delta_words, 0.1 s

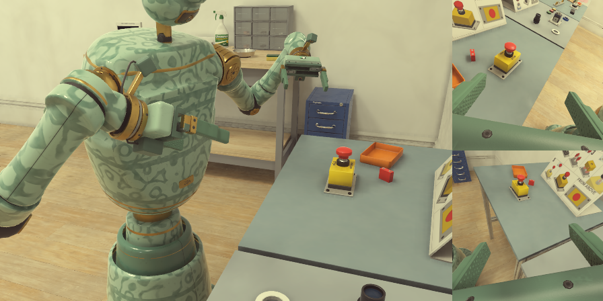R -52 245 651, 71 47 53, 70 -35 -63, 110. L 235 286 1211, 0 44 -90, -100 -9 -4, 110. Base. Camera 1345, -1 38 93, 100 2 0

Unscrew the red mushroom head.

R right 0 L left 1 tipaway 0 B484503437
